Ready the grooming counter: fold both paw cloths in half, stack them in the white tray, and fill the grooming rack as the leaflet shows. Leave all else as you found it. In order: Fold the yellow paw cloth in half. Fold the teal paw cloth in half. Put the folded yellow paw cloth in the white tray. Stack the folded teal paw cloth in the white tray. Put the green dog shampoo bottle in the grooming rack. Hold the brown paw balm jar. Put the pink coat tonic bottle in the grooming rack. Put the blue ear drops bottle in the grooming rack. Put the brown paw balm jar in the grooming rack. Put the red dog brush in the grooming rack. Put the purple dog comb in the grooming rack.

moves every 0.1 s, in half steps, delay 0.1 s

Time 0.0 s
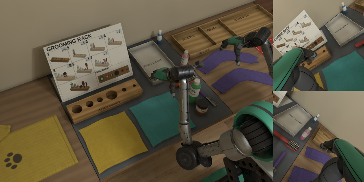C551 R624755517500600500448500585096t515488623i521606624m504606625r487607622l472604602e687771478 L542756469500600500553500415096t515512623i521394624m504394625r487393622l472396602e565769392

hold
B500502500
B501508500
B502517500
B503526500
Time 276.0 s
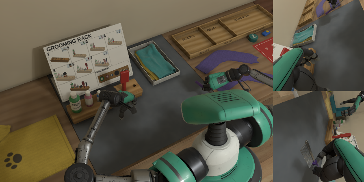C551 R602801506464584541414488449001t515535623i516558624m507545563r490543556l478542551e695753441 L501779452500600500446500416075t515498624i521408626m504408626r487408622l472406607e464739352

R491470505477506491500
R491470505477506493500
R491470505477506493500
R492472503477506493500
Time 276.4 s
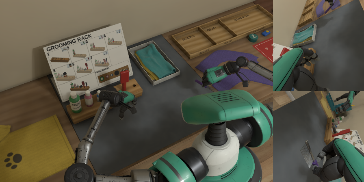C551 R601795506472592527411486456001t515535623i516558624m507545563r490543556l478542551e692751449 L501779452500600500446500416075t515498624i521408626m504408626r487408622l472406607e464739352

R492476503475506491500
R492480503475506491500
R491480505477508491500
R493482505477508493500
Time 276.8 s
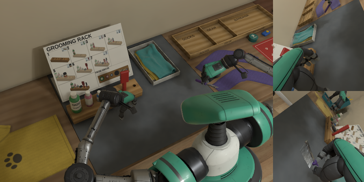C551 R599790506479597511409485462001t515535623i516558624m507545563r490543556l478542551e689750456 L501779452500600500446500416075t515498624i521408626m504408626r487408622l472406607e464739352

R491484505477506493500
R492486503475506493500
R493486505477506491500
R493486505477506491500
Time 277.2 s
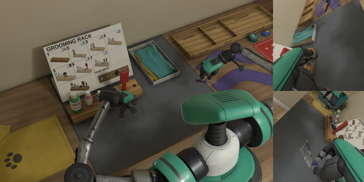C551 R598787507485599495406484470001t515535623i516558624m507545563r490543556l478542551e685749462 L501779452500600500446500416075t515498624i521408626m504408626r487408622l472406607e464739352

R494488503477506491500
R494488503477506493500t500511497i502489496
R493488505477506493500
R493488505475506493500
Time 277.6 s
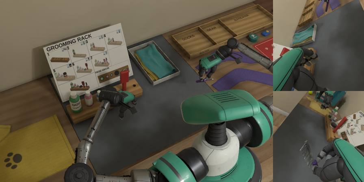C551 R597785507490598482404486475001t515535623i516558624m507545563r490543556l478542551e682748466 L501779452500600500446500416075t515498624i521408626m504408626r487408622l472406607e464739352

R494490503475506491500
R496490503477506491500
R496492503477506491500
R496492503477508493500
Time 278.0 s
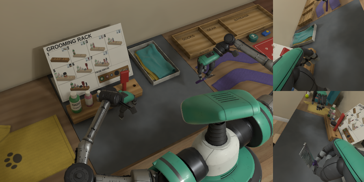C551 R596783507495593464402488483001t514535624i517558624m507545563r490543556l478542551e677748472 L501779452500600500446500416075t515498624i521408626m504408626r487408622l472406607e464739352

R494494503477508493500
R496494503477506493500
R496496503475506491500
R496498503475506491500t502512496i501488496
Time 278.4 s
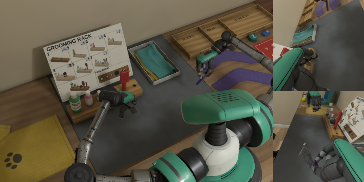C551 R595781507498586449401491489001t514535624i517558624m507545563r490543556l478542551e673748476 L501779452500600500446500416075t515498624i521408626m504408626r487408622l472406607e464739352

R496498503477506493500
R496498503477506493500
R496498501477506493500
R496500501481504493500
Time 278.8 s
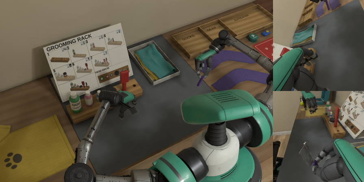C551 R594781507500577437400496494001t514535624i516558624m507545563r490543556l478542551e670749478 L501779452500600500446500416075t515498624i521408626m504408626r487408622l472406607e464739352

R498500502485504494500
R500500502490504497500
R500500500492502497500
hold
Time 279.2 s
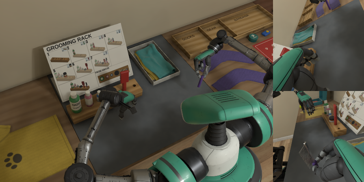C551 R593780507501569428400499498001t514535624i516558624m507545563r490543556l478542551e668749480 L501779452500600500446500416075t515498624i521408626m504408626r487408622l472406607e464739352

hold
B500500501
B503499508
B509496523
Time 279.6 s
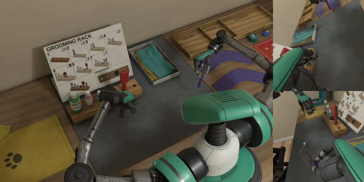C551 R593780507502568427400500497001t514535624i516558624m507545563r490543556l478542551e667749481 L501779452500600500446500416075t515498624i521408626m504408626r487408622l472406607e464739352

B515493540
B520491554
B524490564
B527490571
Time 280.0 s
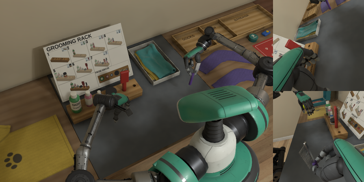C551 R575781514511568428401500485001t514535624i516558624m507545563r490543556l478542551e649749499 L491779447500600500456500410075t515498624i521408626m504408626r487408622l472406607e466739342

B528490574
B527490571
B524490564
B519492553
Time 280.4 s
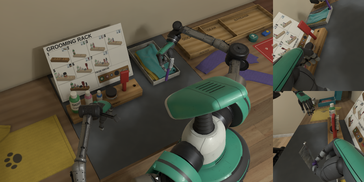C551 R543781519525568431406500466001t514535624i516558624m507545563r490543556l478542551e619749518 L474780437500600500475500403075t515498624i521408626m504408626r487408622l472406607e471739329

B514494538
B508496521
hold
hold
